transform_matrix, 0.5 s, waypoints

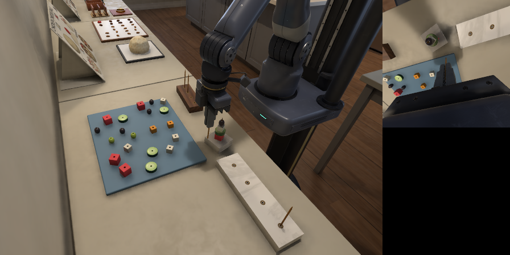R 416 106 141, 0 -1 -100, 0 100 -1, 3. Base. Camera 714 554 590, -35 -66 -66, -90 43 5
matrix: -1.000 0.003 -0.004 0.416 0.003 1.000 -0.009 0.106 0.004 -0.009 -1.000 0.141; gripper: 0.003
base: 0.000 0.000 0.000

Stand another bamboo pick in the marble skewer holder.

matrix: -1.000 0.001 -0.004 0.385 0.001 1.000 -0.003 0.302 0.004 -0.003 -1.000 0.135; gripper: 0.001
